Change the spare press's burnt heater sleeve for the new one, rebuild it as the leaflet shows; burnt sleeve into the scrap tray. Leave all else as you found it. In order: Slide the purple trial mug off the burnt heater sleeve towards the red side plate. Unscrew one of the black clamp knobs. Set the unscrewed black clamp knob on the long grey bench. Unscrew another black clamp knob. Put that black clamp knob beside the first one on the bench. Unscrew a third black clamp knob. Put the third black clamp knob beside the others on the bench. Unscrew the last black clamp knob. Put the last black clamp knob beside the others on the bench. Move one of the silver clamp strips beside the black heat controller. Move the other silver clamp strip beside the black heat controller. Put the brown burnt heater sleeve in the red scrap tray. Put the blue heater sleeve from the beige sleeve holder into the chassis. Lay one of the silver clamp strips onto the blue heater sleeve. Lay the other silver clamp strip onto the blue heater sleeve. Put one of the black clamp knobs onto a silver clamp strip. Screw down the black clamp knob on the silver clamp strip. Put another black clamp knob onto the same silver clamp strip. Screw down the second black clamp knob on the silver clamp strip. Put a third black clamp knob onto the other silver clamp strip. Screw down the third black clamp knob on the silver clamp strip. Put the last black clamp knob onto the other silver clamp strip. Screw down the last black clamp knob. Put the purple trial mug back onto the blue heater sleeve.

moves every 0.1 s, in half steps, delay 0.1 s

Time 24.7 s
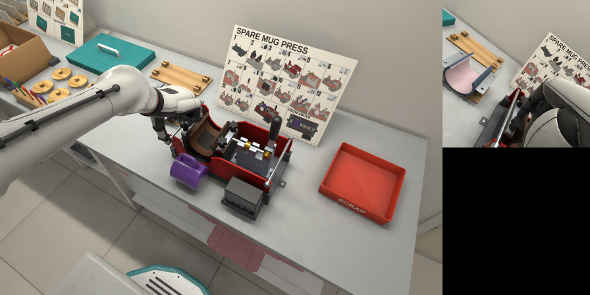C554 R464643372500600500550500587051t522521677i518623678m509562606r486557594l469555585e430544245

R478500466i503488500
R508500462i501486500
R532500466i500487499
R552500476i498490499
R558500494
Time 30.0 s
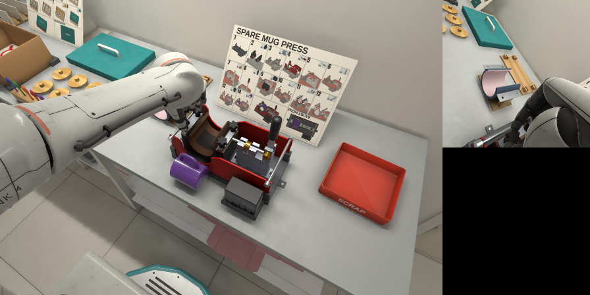C554 R470642378501600500484500599010t521544676i522588678m509562595r486558584l470558576e436545257

R500484498500450502500
R500476498500460502500m500501497r500502498l500501498
R500466500
R502464498498494502500
R502478498m500501499r499502499
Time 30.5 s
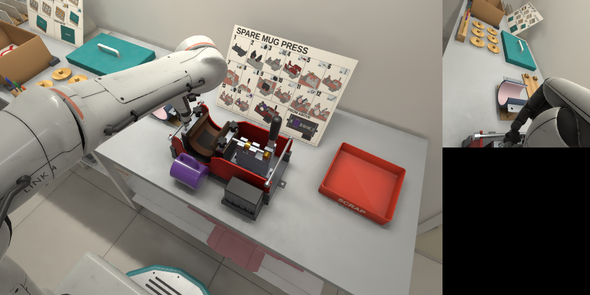C554 R470636378500600501453500588010t521544676i522588678m509563590r486560580l469560572e441547264

hold
R500500498
hold
R494498494500506500500
R480496486500518500500
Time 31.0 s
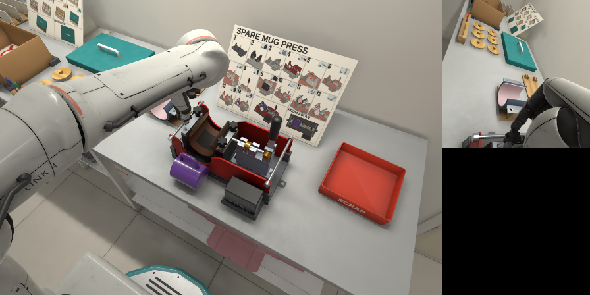C554 R470634378500600500453500588011t521544676i522588678m509564589r485561579l469560572e441547264

R468496476502528500500
R462496472502534500500
R460496470500534498500
R458496472500534498500
R458498474500536500500
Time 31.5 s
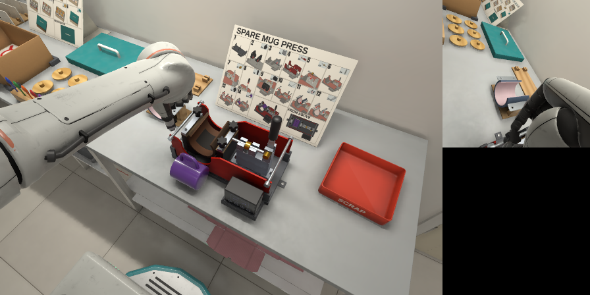C554 R461634372500600500479500598011t521544676i522588678m509564589r485561579l469560572e433544251

R454502476500536500500
R450504482500534498500
R448508488500530498500
R446512494500528500500
R440518506500526500500
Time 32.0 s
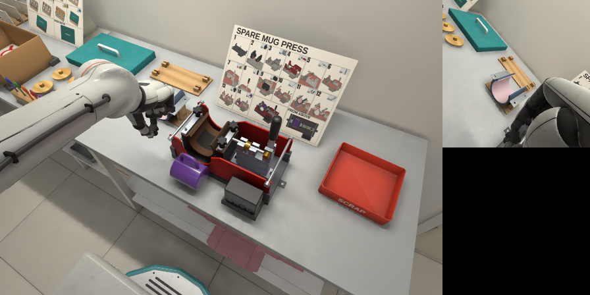C554 R447636368500600500511500599011t521544676i522588678m509564589r485561579l469560572e428544237

R432524514498524500500
R424532524500522500500
R418540532500520502500
R412542536500518502500
R410544538500518500500
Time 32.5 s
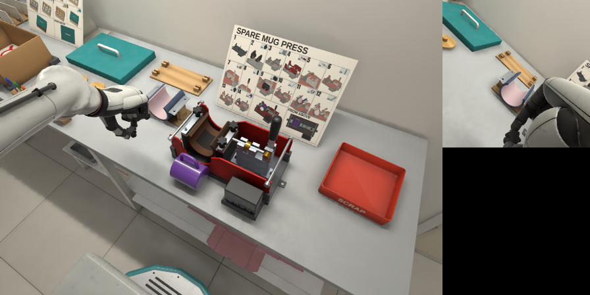C554 R427644374500600500532500595011t521544676i522588678m509564589r485561579l469560572e430544242

R412544538502518500500
R412544538502520502500
R426556530502516502500
R446576522500512502500
R470580512
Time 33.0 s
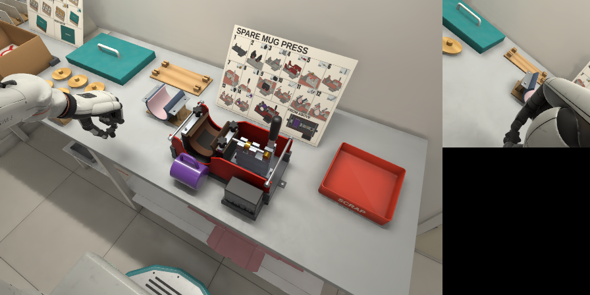C554 R404658384500600500547500588011t521544676i522588678m509564589r485561579l469560572e424546263

R490566504502502502500
R500546498
R504528496t502517495
R504514498t501508498i501491498
R502506498t500499500i500501500
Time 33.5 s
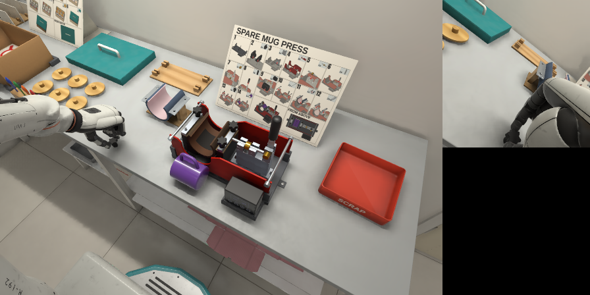C554 R402673385500600500549500587011t522544676i522588678m509564589r485561579l469560572e420549273

hold
Rt500499500i500502500
Rt500498500i500502500
R502498498t500497500i500503500
Rt500491500i500509500m500500503r500500504l500500503
Rt500493500i499507500m500498510r500499506l501497507
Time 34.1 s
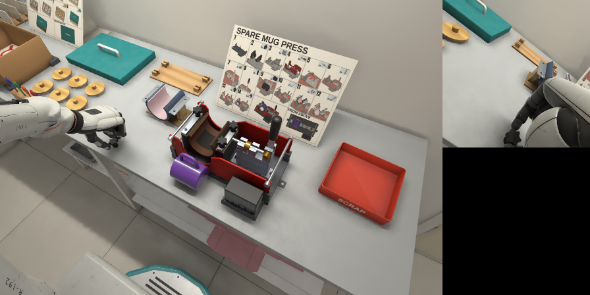C554 R402673385500600500549500587017t521540676i522592678m509564589r485561579l469560572e420550274

Rm500499507r500498505l502495507
Ri500501500m499500509r500497508l501497507
Rm499500503r500499505l500500504
Rm500500503r500501504l500501504
Rm500500503r500500503l501500503
